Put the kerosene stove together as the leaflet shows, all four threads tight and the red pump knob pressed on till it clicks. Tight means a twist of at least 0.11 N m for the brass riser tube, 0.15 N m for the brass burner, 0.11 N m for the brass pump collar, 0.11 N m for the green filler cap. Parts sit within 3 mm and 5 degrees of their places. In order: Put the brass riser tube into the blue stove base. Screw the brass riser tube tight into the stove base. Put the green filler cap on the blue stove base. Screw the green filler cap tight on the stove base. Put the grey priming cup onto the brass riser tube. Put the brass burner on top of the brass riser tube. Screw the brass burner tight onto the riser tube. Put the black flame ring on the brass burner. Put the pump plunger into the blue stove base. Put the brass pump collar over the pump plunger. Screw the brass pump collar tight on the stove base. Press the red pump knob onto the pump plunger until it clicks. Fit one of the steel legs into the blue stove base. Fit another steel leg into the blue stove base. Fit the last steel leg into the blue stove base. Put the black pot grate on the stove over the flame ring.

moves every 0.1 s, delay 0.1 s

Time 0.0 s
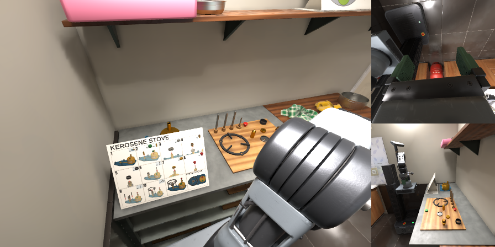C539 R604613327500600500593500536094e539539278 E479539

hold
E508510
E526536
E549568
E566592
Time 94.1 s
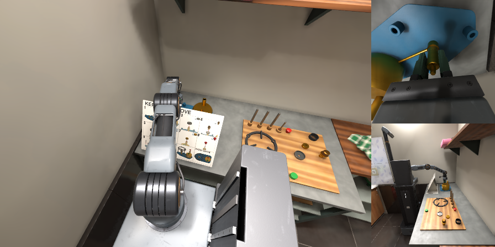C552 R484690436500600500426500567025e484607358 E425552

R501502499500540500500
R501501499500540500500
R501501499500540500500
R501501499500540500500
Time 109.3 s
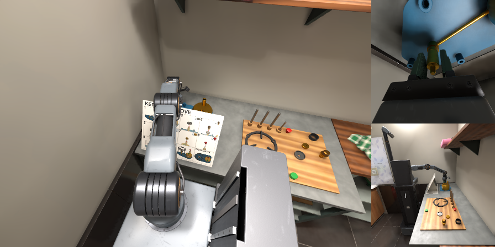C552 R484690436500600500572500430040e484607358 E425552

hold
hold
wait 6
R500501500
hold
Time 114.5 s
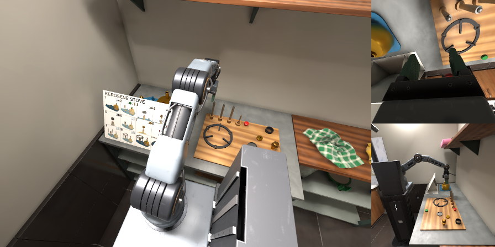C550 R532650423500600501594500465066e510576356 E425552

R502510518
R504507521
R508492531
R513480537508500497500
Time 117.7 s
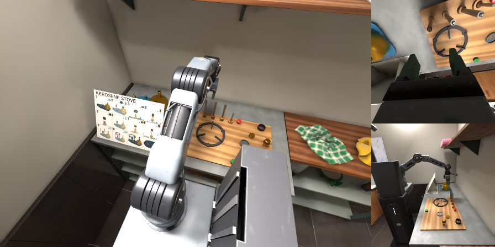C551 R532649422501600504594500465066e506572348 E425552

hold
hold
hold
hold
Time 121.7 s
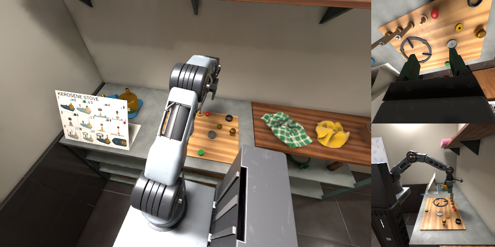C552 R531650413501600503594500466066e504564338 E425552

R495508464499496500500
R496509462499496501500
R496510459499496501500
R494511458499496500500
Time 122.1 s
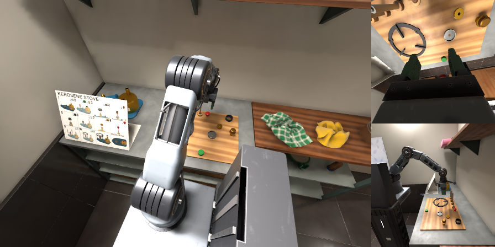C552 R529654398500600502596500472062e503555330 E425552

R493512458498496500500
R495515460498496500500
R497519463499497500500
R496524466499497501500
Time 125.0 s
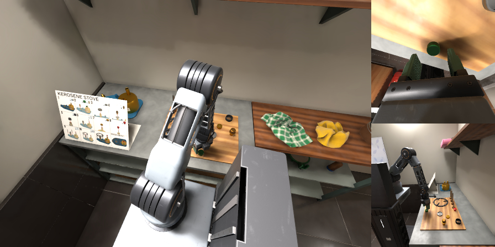C552 R523693357500600500588500547059e511563334 E425552

R501509499500484500500
R501511500500485500500
R500514500500486500505
R499514500500489500500
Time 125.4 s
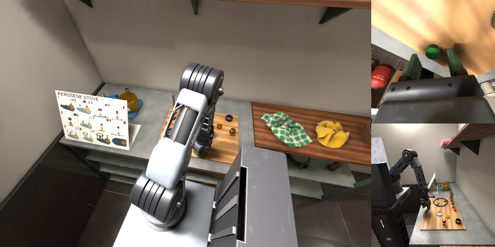C552 R523697356500600500575500566057e513567336 E425552

R499513499500491500500
R500510500500494500500
R500507500500496500500
R500504500
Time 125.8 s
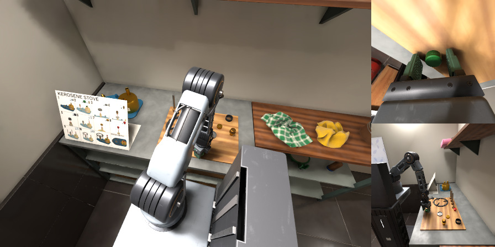C552 R523703356500600499566500575054e514571339 E425552

hold
hold
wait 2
R500498500
R500497500
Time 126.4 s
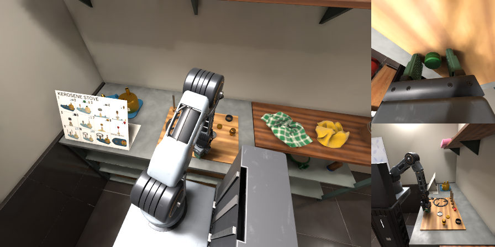C552 R523703356500600499565500576054e514571339 E425552

hold
R500499499
hold
hold
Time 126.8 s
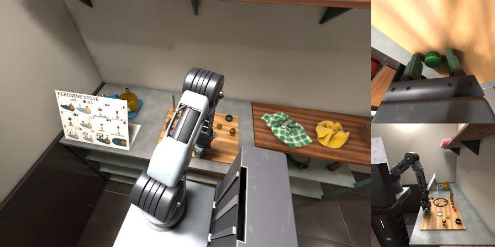C552 R523702356500600499566500576054e514570338 E425552

hold
R500500500501500500496
hold
hold
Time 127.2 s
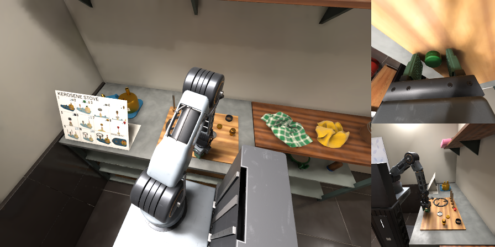C552 R523702356500600500566500576054e514570338 E425552

hold
R500500501500500500496
hold
R499500500499500500496
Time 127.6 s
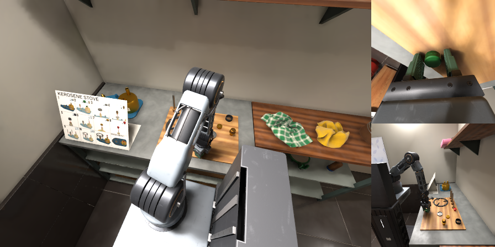C552 R523702356500600500566500576046e514570338 E425552

hold
R500500500500500500496
hold
R500500499500500500496
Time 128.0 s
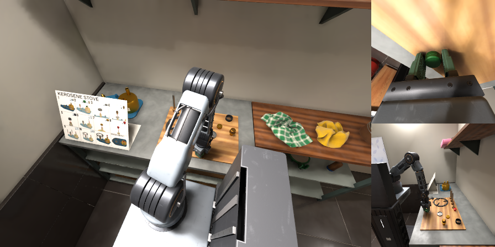C552 R523702356500600500566500575038e514570338 E425552

hold
R500500500500500500496
hold
hold
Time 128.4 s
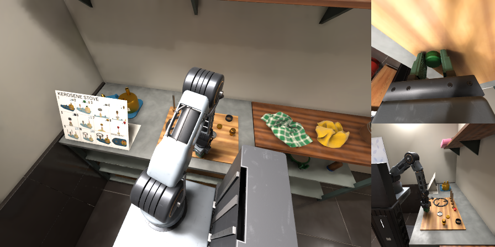C552 R523702356500600500566500575033e514570338 E425552

hold
R500500500500500500496
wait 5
R500489501
R499477503
R497470505500499500500
R495468509500498500500
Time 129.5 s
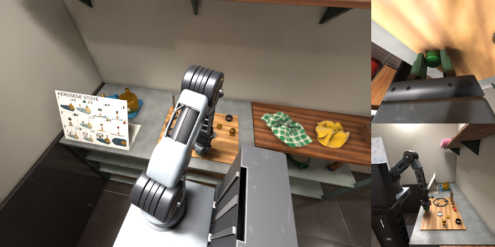C552 R523696357500600500566500576033e511563335 E425552

R493469515500497500500
R491470521500496500500
R491470524500496500500
R491469525500496501500
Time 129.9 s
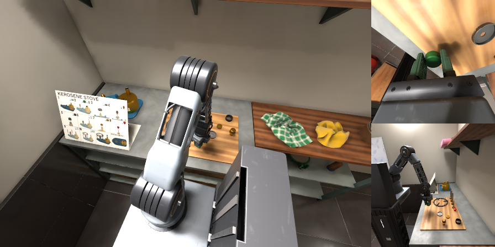C552 R520682364501600500562500579033e504555330 E425552

R490469525500496501500
R489469525500496500500
R488471526500496500500
R486475526500496500500
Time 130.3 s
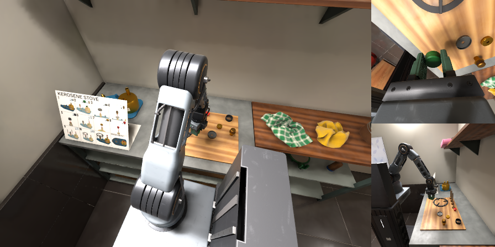C552 R515668375500600500557500582033e498551326 E425552

R482479528500495500500
R477483529500493500500
R476487530500493500500
R476489531500493501500
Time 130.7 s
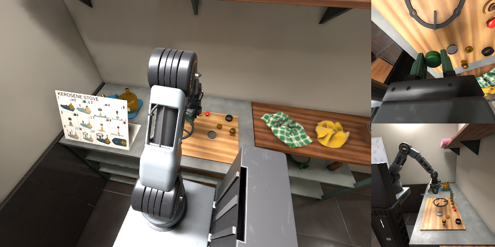C552 R506659388501600500549500587033e493551329 E425552

R476489530500493501500
R477489528501494500500
R479491524501495500500
R482492521500495500500
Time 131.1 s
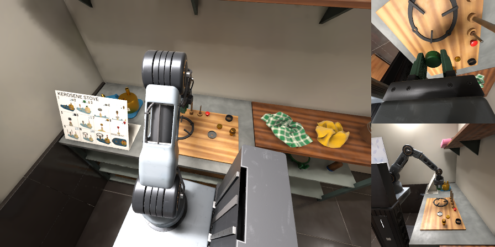C552 R496655400501600500541500591033e489555333 E425552

R486494518500496500500
R490497514500497500500
R495499507
hold
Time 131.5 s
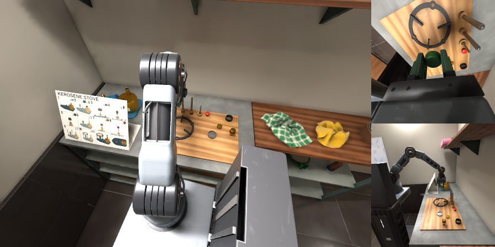C552 R491653407501600500535500594033e486558336 E425552

hold
hold
hold
B501500505
B503500518
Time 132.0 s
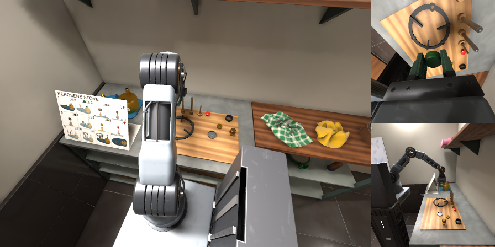C552 R491652408500600500535500593033e486557336 E425552

R498500500 B505500533
B506500539
B505500530
B504500513
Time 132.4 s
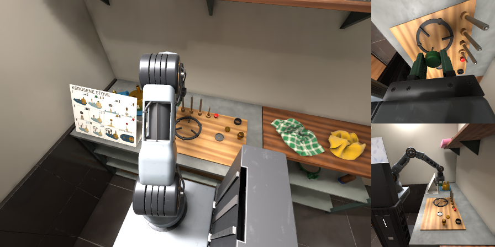C552 R490653408501600500536500593033e487557336 E425552

R502500500 B511500501
B525500497
R497500501500500500500 B539500499
B550500500
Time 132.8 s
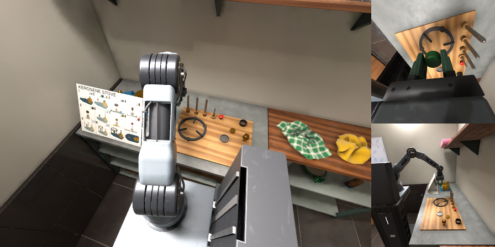C552 R490652408500600500535500593033e486557336 E425552

B556500500
B555500500
B549500501
B540500501
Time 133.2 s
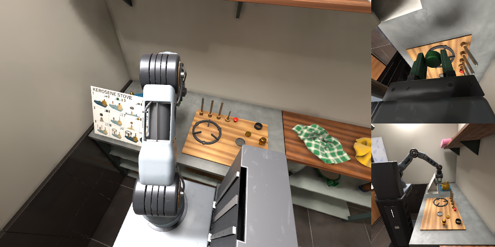C552 R491652408500600500536500593033e487557336 E425552

B527500500
B512500500
hold
hold
